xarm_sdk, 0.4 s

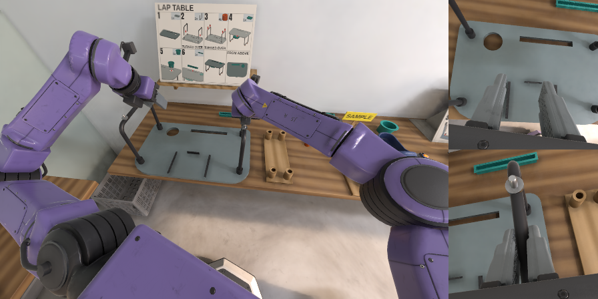R 603 193 226, 59 22 -77, 35 -94 0, 15. L 421 433 322, 55 14 -82, 25 -97 0, 40. Base. Head 27 49. Camera 120 36 617, 58 30 -76, 46 -89 0
right.set_servo_cartesian([603.0, 192.7, 225.8, -179.9, -39.2, 20.3])
right.set_gripper_position(136)
left.set_servo_cartesian([421.0, 432.8, 321.7, 179.9, -34.7, 14.8])
left.set_gripper_position(363)
base.move(0.0, 0.0, 0.0)
head.move(27.1, 49.3)

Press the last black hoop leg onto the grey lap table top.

right.set_servo_cartesian([602.7, 192.6, 229.6, -180.0, -39.2, 20.6])
right.set_gripper_position(0)
left.set_servo_cartesian([420.4, 432.8, 322.4, 179.9, -34.8, 14.8])
